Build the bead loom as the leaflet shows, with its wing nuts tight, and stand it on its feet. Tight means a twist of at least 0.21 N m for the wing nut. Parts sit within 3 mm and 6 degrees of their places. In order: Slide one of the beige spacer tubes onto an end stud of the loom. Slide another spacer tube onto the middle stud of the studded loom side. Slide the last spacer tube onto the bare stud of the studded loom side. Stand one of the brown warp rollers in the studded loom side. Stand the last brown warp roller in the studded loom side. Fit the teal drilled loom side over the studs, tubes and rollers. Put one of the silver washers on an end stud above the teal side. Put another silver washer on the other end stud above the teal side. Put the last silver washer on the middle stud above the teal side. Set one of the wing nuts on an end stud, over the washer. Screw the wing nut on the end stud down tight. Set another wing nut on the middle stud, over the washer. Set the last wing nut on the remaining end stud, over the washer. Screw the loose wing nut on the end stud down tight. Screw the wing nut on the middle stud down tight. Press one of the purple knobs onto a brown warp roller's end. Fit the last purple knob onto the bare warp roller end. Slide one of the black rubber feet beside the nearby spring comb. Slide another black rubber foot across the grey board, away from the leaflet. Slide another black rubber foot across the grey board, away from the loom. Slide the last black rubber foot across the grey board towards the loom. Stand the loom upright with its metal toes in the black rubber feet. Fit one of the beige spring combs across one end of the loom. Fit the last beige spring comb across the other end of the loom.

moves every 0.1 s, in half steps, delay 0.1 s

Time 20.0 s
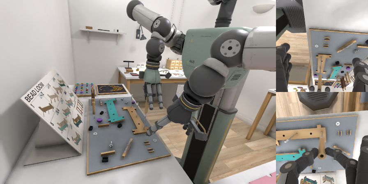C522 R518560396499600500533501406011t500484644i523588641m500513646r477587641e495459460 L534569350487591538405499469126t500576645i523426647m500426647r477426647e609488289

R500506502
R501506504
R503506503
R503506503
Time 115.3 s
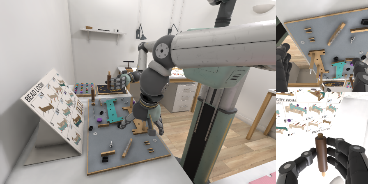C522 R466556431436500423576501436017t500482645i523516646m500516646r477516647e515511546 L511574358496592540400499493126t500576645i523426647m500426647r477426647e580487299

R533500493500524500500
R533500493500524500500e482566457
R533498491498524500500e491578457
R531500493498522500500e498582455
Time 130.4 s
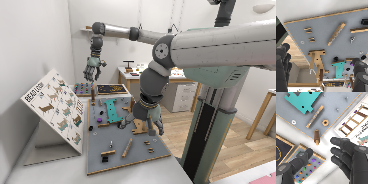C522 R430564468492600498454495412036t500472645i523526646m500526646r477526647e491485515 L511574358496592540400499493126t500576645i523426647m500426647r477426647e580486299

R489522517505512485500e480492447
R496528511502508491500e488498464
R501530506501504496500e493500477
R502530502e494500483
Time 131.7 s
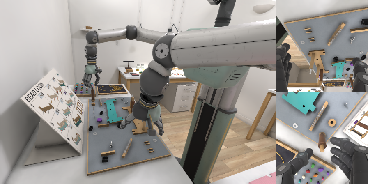C522 R428576471501600501448501415036t500472645i523526646m500526646r477526647e488484508 L511574358496592540400499493126t500576645i523426647m500426647r477426647e580486299

R502520500
R502524502
R502528502
R502528502
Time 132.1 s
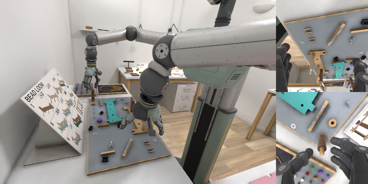C522 R428581471501600501448501415036t500472645i523526646m500526646r477526647e488487507 L511574358496592540400499493126t500576645i523426647m500426647r477426647e580486299

R502522500
R502518500
R502516500
R502514500
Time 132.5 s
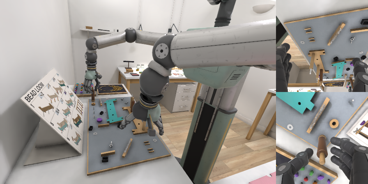C522 R428587471501600501448501415036t500472645i523526646m500526646r477526647e487490506 L511574358496592540400499493126t500576645i523426647m500426647r477426647e580486299

R502510500
R502506500
hold
R504498499
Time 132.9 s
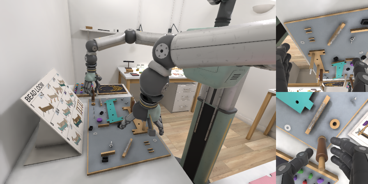C522 R428589471501600501448501415036t500472645i523526646m500526646r477526647e487491506 L511574358496592540400499493126t500576645i523426647m500426647r477426647e580486299

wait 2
Rt500502500i500499500m500499500r500498500
Rt500505500i500496500m500496500r500495500
hold
Rt500505500i500496500m500496500r500495500
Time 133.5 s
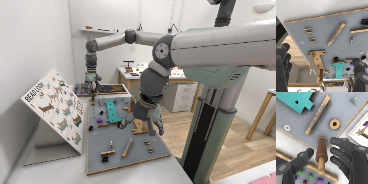C522 R428589471501600501448501415030t500475645i523523646m500523646r477522647e487491506 L511574358496592540400499493126t500576645i523426647m500426647r477426647e580486299

Rt500505500i500496500m500496500r500495500
Rt500505500i500496500m500496500r500495500
Rt500505500i500496500m500496500r500495500
Rt500505500i500496500m500496500r500495500
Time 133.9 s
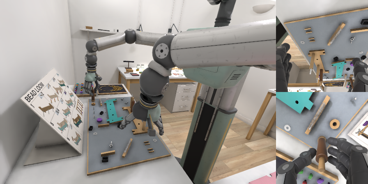C522 R428589471501600501448501415021t500481645i523519646m500519646r477517647e487491506 L511574358496592540400499493126t500576645i523426647m500426647r477426647e580486299

Rt500505500i500496500m500496500r500495500
Rt500499500i500496500m500501500r500495500
Ri500496500r500495500
Ri500496501r500495500
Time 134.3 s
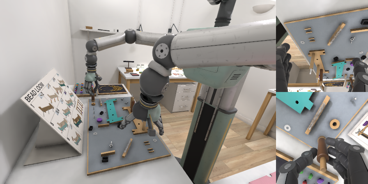C522 R428589471501600501448501415020t500481645i523515646m500519647r477511647e487491506 L511574358496592540400499493126t500576645i523426647m500426647r477426647e580486299

Ri500496501r500495500
Ri500495500r500495500
Ri500494500r500496500
Ri500494500r500497500
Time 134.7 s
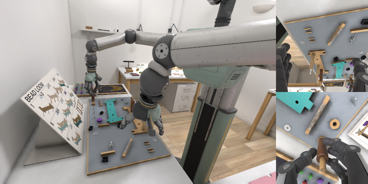C522 R428589471501600501448501415021t500481645i523510647m500519647r477506647e487491506 L511574358496592540400499493126t500576645i523426647m500426647r477426647e580486299

R502496500i500495500
R502492500t500504499i500499499m500498500r500498499
R502490500t500502500i500498500m500499500r500499500
R504492499t500505500m500495500
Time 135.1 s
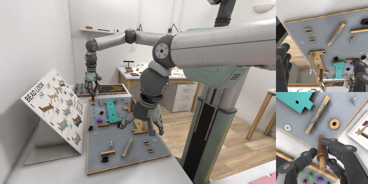C522 R428588471501600501448501415020t500482645i523506647m500519647r477504646e487491506 L511574358496592540400499493126t500576645i523426647m500426647r477426647e580486299

Rt500501500i500499500m500499500
Rt500504499i500498499m500497499r500498499
Rt500506497i500497498m500496498r500497498
hold
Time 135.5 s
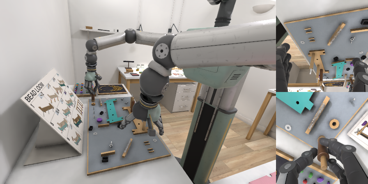C522 R428588471501600501448501415018t500483645i523504646m500519647r477503646e487490506 L511574358496592540400499493126t500576645i523426647m500426647r477426647e580486299

Rt500507498i500497499m500494498r500496499
Rt500505498m500493498
Rr500498500
Rm500492498
hold
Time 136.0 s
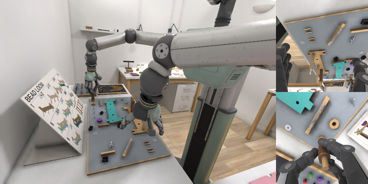C522 R428588471501600501448501415017t500485644i523501645m500520647r477499645e487490506 L511574358496592540400499493126t500576645i523426647m500426647r477426647e580486299

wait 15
R504496501
R505496503
R505494503
R505492503
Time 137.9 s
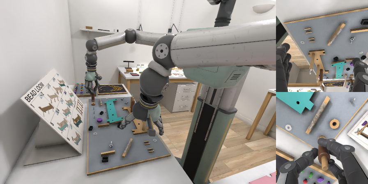C522 R428588471501600501448501415017t500485644i523501645m500519647r477499645e488490507 L511574358496592540400499493126t500576645i523426647m500426647r477426647e580486299

R505488503
R504484501
R502482500
R502482500
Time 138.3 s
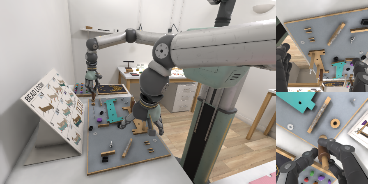C522 R428586472501600501448501415017t500485644i523501645m500519647r477499645e488489507 L511574358496592540400499493126t500576645i523426647m500426647r477426647e580486299

R502482500
R504480499
R504480499
R504482499
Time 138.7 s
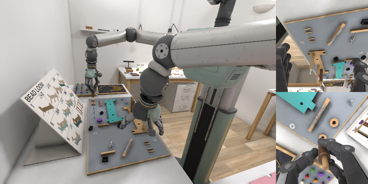C522 R428582472501600501448501415017t500485644i523501645m500520647r477499645e488487508 L511574358496592540400499493126t500576645i523426647m500426647r477426647e580486299

R504486499
R504488499
hold
hold
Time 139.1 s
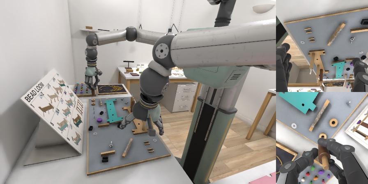C522 R429580472501600501448501415017t500485644i523501645m500520647r477499645e488487508 L511574358496592540400499493126t500576645i523426647m500426647r477426647e580486299

hold
R504496499t500504499m500491497e498492490
R507492496
R511486495
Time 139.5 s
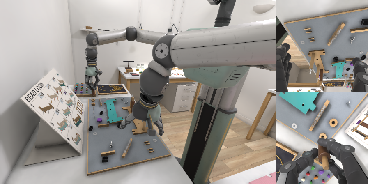C522 R429580472501600501448501415017t500485644i523501645m500519647r477499645e488486508 L511574358496592540400499493126t500576645i523426647m500426647r477426647e580486299

R513484495
R517482492
R520482489
R520482489
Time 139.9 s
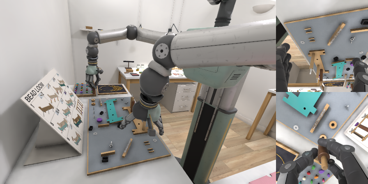C522 R431576470501600501448501415017t500484644i523501645m500519647r477499645e489484510 L511574358496592540400499493126t500576645i523426647m500426647r477426647e580486299

R522484487e502488500
R527488482e503482497
R530492477e501486496
R531494473
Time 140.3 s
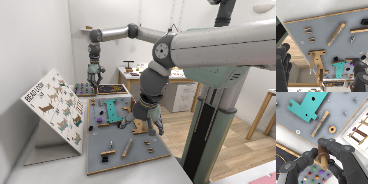C522 R436574467501600501448501415017t500484644i523501645m500519647r477499645e490481511 L511574358496592540400499493126t500576645i523426647m500426647r477426647e580486299

R532496468498500500500
R534498468
R534496468
R534496468498500500500
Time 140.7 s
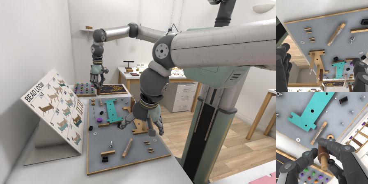C522 R442573460500600500448500415017t500484644i523501645m500519647r477499645e491480512 L511574358496592540400499493126t500576645i523426647m500426647r477426647e580486299

R534496466
R534496466
R534496468
R534498468498500500500e497494486
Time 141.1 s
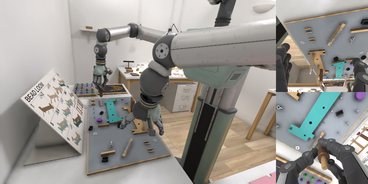C522 R449573453500600499448499415017t500484644i523501645m500519647r477499645e490481511 L511574358496592540400499493126t500576645i523426647m500426647r477426647e580486299

R534496466
R534496466e496490480
R534496466e495484479
R534498468498500500500e495486479
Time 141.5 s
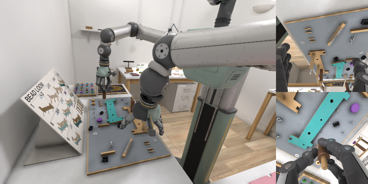C522 R456573445500600499448499415017t500484644i523501645m500519647r477499645e490478508 L511574358496592540400499493126t500576645i523426647m500426647r477426647e580486299

R534498466
R534500468
R534498466498500498500
R534498466
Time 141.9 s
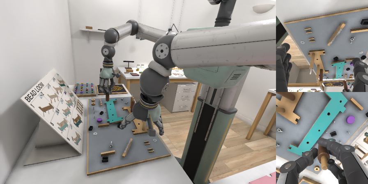C522 R462573439499600498448498415017t500484644i523501645m500519647r477499645e489477505 L511574358496591540400499493126t500576645i523426647m500426647r477426647e580486299

R534498468
R534498468498502500500
R534498468
R534498468
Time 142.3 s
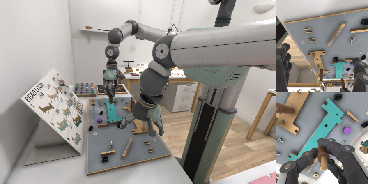C522 R469573432500600497447497415017t500484644i523501645m500519647r477499645e488477502 L511574358496591540400499493126t500576645i523426647m500426647r477426647e580486299

R532498470e496494472
R520498481
hold
hold
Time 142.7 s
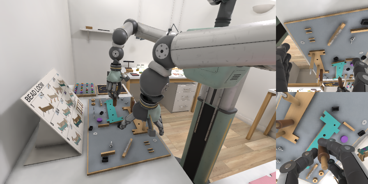C522 R475573426500600496447497415017t500484644i523501645m500519647r477499645e487477497 L511574358496591540400499493126t500576645i523426647m500426647r477426647e580486299

hold
hold
hold
R500498502
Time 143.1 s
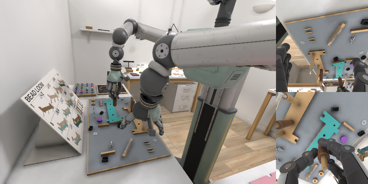C522 R475573426500600496447497415017t500484644i523501645m500519647r477499645e487477497 L511574358496591540400499493126t500576645i523426647m500426647r477426647e580486299

hold
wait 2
R516498488
R529500473498500502500
R534500466
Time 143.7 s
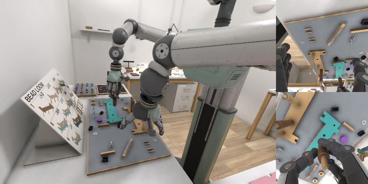C522 R476573424500600496447496415017t500484644i523501645m500519647r477499645e487477495 L511574358496592540400499493126t500576645i523426647m500426647r477426647e580486299

R534500466498500500500
R534500468
R532498470
R530498471
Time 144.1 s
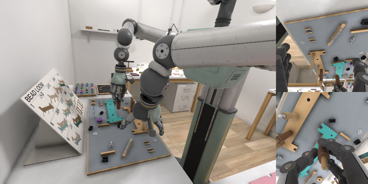C522 R482573417499600495447495415017t500484644i523501645m500519647r477499645e486477491 L511574358496591540400499493126t500576645i523426647m500426647r477426647e580486299

R530498469498500500500e499496467
R532498468e499494467
R534496468
R535498472498500500500
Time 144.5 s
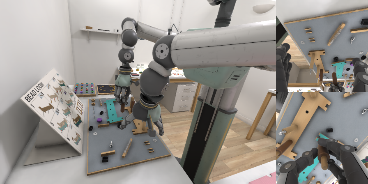C522 R490573410499600494447495416017t500484644i523501645m500519647r477499645e486476482 L511574358496591540400499493126t500576645i523426647m500426647r477426647e580486299

R534498476
R533498484
R535498490
R534500499
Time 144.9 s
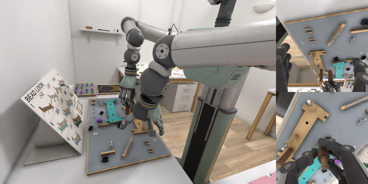C522 R496573405499600494447494416017t500484644i523501645m500519647r477499645e486476479 L511574358496591540400499493126t500576645i523426647m500426647r477426647e580486299

R534500505
R537500510
R537502512
R534504513e500500500
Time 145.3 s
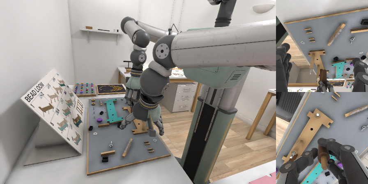C522 R503573405499600494447494416017t500484644i523501645m500519647r477499645e486477477 L511574358496591540400499493126t500576645i523426647m500426647r477426647e580486299

R531506512e500500498
R526510509e499506496
R522516507500500498500e497512497
R516520507
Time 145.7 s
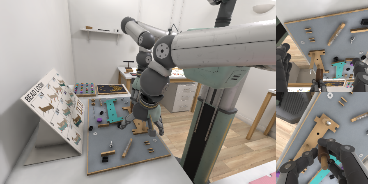C522 R510575408499600493447494416017t500484644i523501645m500519647r477499645e486478476 L511574358496591540400499493126t500576645i523426647m500426647r477426647e580486299

R511524506
R510526506
R505524503
R504522501
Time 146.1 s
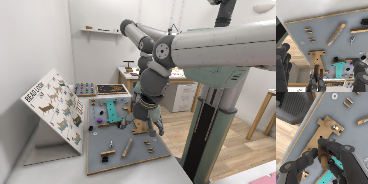C522 R512581408499600493447494416017t500484644i523501645m500519647r477499645e485482475 L511574358496591540400499493126t500576645i523426647m500426647r477426647e580486299

R504520501
R502516502
R502512502
R502508502
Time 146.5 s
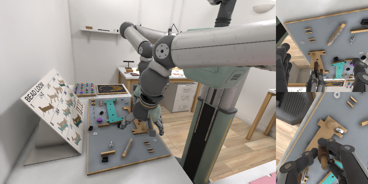C522 R513585408499600494447494416017t500484644i523501645m500519647r477499645e484484475 L511574358496591540400499493126t500576645i523426647m500426647r477426647e580486299

R500504502
R500502502
hold
hold
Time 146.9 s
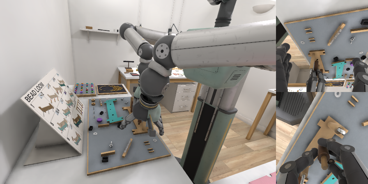C522 R513586408499600493447494416017t500484644i523501645m500519647r477499645e484485474 L511574358496591540400499493126t500576645i523426647m500426647r477426647e580486299

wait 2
R500500500500500502500
R498502500
R498502500502500500500
R500502500
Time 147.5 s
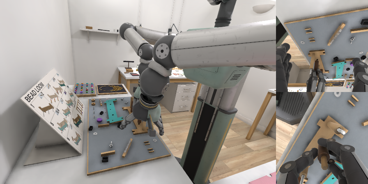C522 R512587408499600494447494416017t500484644i523501645m500519647r477499645e484485474 L511574358496591540400499493126t500576645i523426647m500426647r477426647e580486299

hold
R502500502
R500500502500500502500
hold
